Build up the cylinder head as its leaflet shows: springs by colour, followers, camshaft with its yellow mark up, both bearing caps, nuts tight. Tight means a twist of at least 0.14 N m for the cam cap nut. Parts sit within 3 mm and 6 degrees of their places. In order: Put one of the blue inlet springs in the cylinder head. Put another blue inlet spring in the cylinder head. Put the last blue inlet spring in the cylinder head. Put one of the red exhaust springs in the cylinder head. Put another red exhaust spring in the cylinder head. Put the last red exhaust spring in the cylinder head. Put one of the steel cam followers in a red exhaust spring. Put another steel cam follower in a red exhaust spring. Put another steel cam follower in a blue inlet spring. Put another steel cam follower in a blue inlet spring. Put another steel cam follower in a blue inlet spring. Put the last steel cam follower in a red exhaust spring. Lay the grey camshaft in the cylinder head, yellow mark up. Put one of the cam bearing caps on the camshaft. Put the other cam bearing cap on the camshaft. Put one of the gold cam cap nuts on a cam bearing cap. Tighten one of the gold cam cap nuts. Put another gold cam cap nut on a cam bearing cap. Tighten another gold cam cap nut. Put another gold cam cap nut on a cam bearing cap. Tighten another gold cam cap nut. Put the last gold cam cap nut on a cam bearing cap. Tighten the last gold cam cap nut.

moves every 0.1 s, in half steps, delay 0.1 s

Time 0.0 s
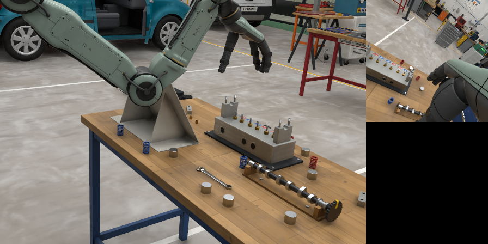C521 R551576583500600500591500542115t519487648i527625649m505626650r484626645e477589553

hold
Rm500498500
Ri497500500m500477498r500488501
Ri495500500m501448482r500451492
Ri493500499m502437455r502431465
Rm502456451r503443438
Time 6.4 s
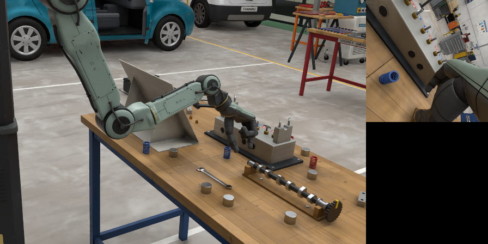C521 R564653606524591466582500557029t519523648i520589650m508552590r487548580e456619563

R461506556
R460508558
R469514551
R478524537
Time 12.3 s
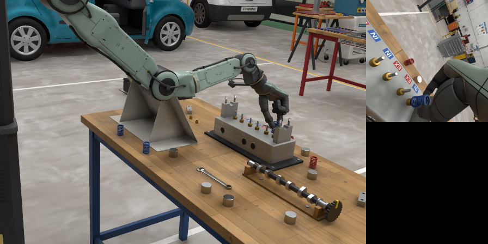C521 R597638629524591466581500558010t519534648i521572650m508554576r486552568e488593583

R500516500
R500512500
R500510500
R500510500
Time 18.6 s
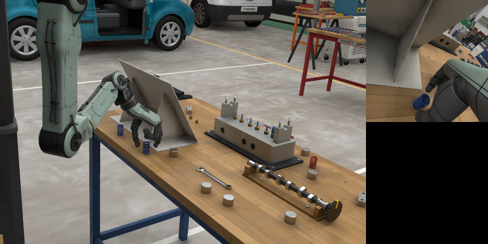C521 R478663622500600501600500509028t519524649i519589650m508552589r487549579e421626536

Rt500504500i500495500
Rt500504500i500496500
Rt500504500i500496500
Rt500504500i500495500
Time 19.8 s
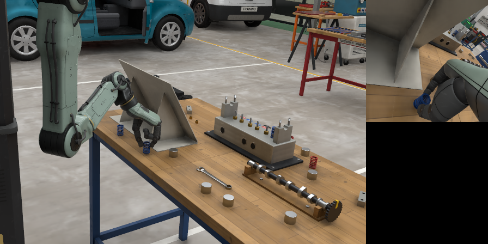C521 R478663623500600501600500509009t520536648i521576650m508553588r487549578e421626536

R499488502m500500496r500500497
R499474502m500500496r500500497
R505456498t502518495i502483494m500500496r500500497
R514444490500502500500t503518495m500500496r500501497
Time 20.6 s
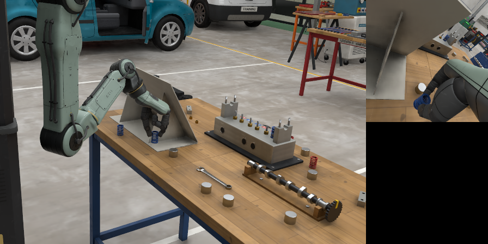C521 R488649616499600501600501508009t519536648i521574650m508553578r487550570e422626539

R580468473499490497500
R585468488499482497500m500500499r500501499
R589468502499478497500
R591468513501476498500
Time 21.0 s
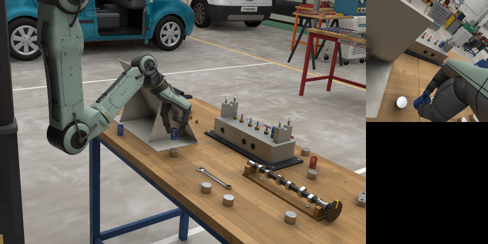C521 R506642611499600500598501518009t519536648i521574650m509554576r487551568e425626545

R589470519501474498500
R585470524501474498500
R583470529501474498500
R583472536501474498500
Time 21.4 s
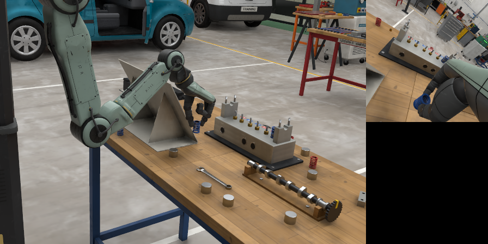C521 R525635615499600500593500537009t519536648i521574650m509554576r487551568e439625555

R581476541501476498500
R578480544501480498500
R576484550500484500500
R575486556501486498500
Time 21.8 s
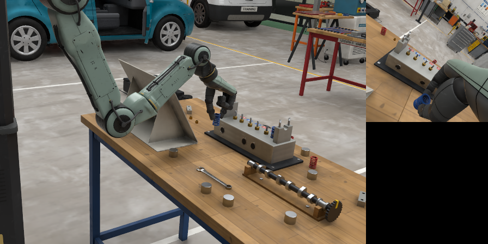C521 R543630624500600500585501553009t519536648i521574650m509554576r487551568e456619564

R574488560503486499500
R571490563503486499500
R566492564501488498500
R564494565501488498500
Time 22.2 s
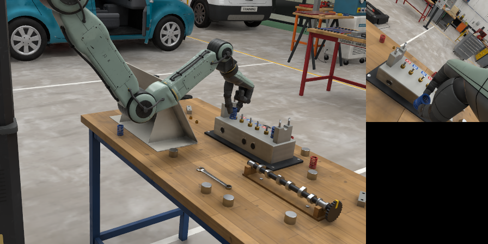C521 R560628637499600500579501561009t519536648i521574650m509554576r487551568e472609573

R561492566503488499500
R561492562503490499500
R550498552503490499500t504519495i502484495
R537504539501492496500
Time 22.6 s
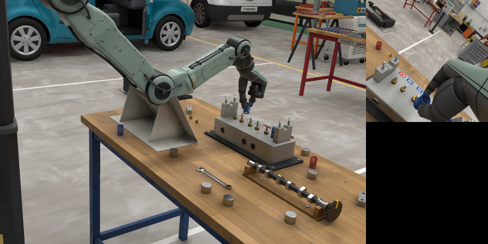C521 R574626650499600500573501568009t519536648i521574650m509554576r487551568e485597582

R525512526501496496500
R515520518503498499500
R505524510
R499524502
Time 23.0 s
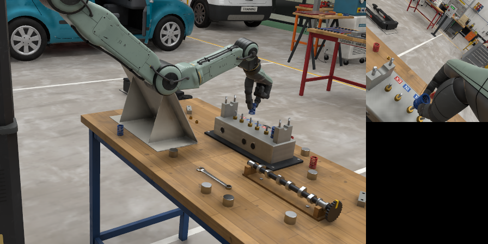C521 R579629655499600500571500571009t520536648i521575650m509554576r487551568e490590585

R497516501t503515496i502486496
Rt502509498i501492498r500501499
Rt502507498i501493498
hold
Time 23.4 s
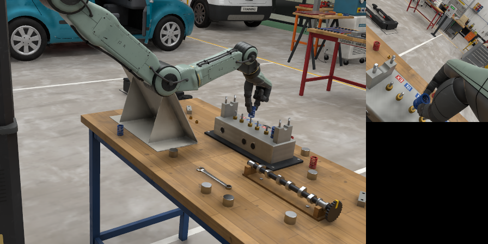C521 R579632656500600500571500571009t520536649i521575650m509554576r487552567e489590585

R501500498
R499504496
R498508493
R498514495
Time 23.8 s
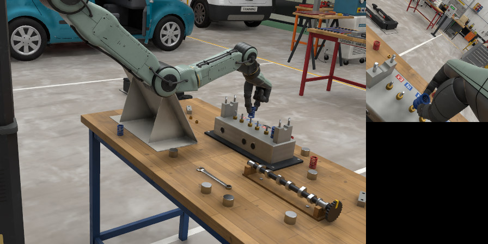C521 R579633655500600500571500571010t521535648i521575650m509554576r487552567e489591585

R499520497
R500522500
R500522500
R498520499
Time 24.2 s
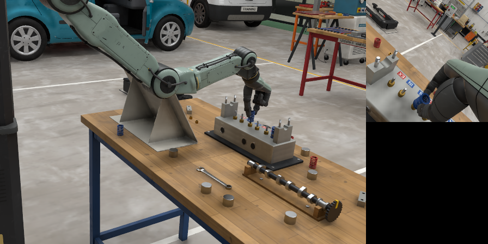C521 R579637655500600500571500571010t521535648i521575650m509554576r487552567e488592584

R498518499
R500514500
R500512500
R501510498
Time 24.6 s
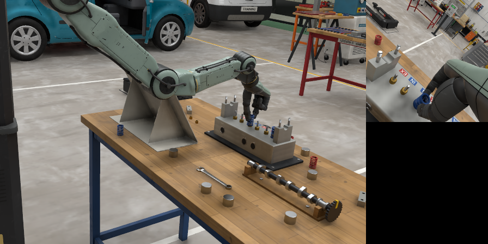C521 R578641655500600500571500571010t521535648i521575650m509554576r487552567e488593584

R499508497t500508498
hold
hold
hold
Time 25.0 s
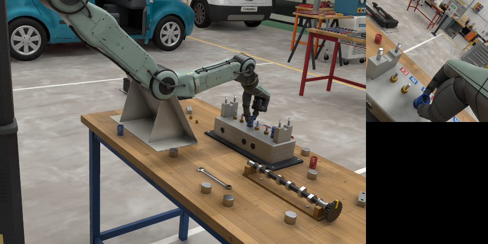C521 R578642654500600501571500571010t520535648i521575650m509554576r487552567e488593584

Rt501506499i501495499
Rt500502500i500498500
Rt500499500i500501500
hold
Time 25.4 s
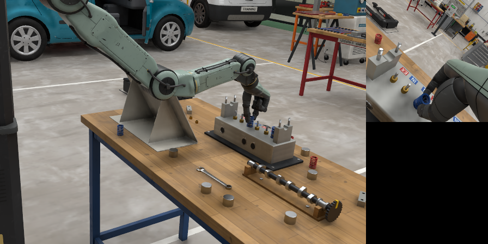C521 R578642654500600501571500571011t520535649i521576650m509554576r487552567e488593584

Rt500499500i500501500
Rt500499500i500501500
Rt500497500i499503500
Rt500494500i499507500m500499503r500498504
Rt500491500i499510500m500500505r500498506
Rt500492500i499509500m499501508r500499506
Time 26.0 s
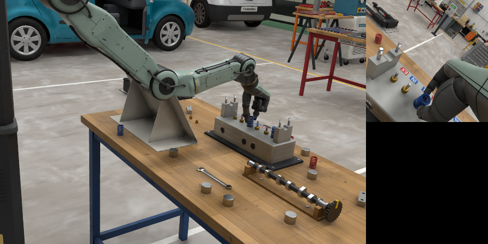C521 R578642654500600500571500571017t519531649i520580650m509553577r487552568e488593584

Rm499500507r500499507
Rm500500506r500499506
Rm500500503r500498505
Rm500500503
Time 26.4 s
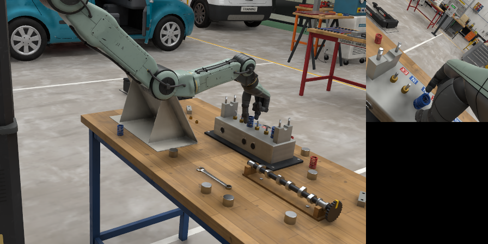C521 R578642654500600500571500571029t519523649i519590650m508553585r487549577e488593584

hold
Rm500500502
Rm500500502
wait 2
R500488500
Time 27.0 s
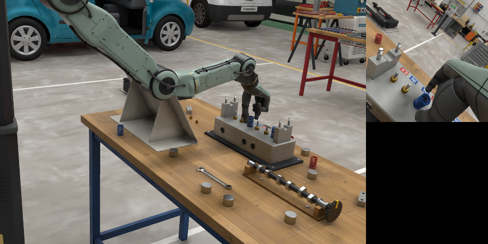C521 R578642654500600500571500571029t519523649i519590650m508553589r487548579e488593584

R500472500
R494450498
R486438491
R470452472500504500500
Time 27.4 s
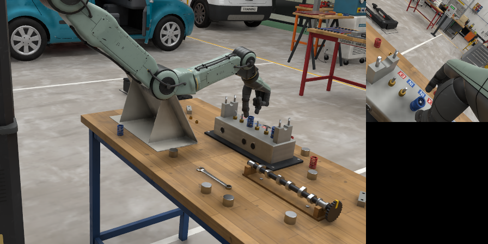C521 R577634654500600501571499571029t519523649i519590650m508553590r487548579e488593584

R453476454499510502500
R440494441499512502500
R434500434497514501500
R429504432497514501500
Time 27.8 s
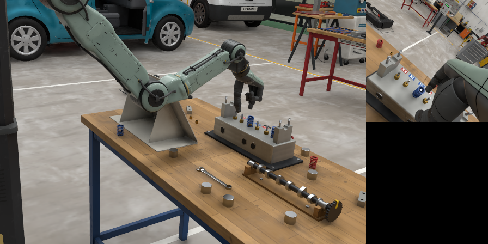C521 R567629643501600501576499565029t519523649i519590650m508553590r487548579e480602579

R427504432499512502500
R424506433499512504500
R422510438497514503500
R420514444497514503500
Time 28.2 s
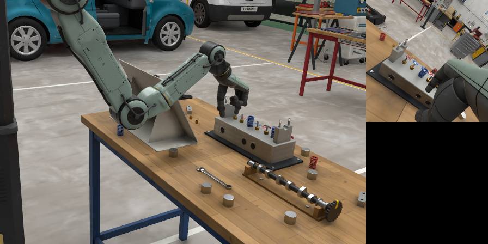C521 R551629629501600501582499557029t519523649i519590650m508553590r487548579e466614569

R419518448499514502500
R417520452499518502500
R415520453497520503500
R413524458497520503500
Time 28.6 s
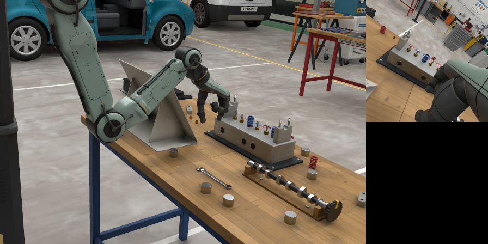C521 R533633618501600501589499546029t519523649i519590650m508553590r487548579e449622560

R413528465499522502500
R411530470499522502500
R409530476497522501500
R409530482497522501500
